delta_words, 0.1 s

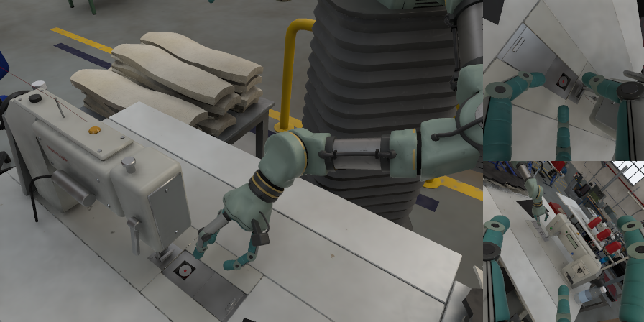R -33 204 966, -9 16 -98, -97 -22 5, 142, tips 0 -82 147, 71 41 147, -71 41 147. L -64 542 371, -59 76 -27, -59 -64 -49, 56, tips 0 36 147, 31 -18 147, -31 -18 147. Camera 623, -2 65 76, 100 2 0

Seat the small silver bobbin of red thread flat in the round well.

R right 0 L right 45 up 27 cw 2 tipright 7 open 13t500510500i509495500m491495500
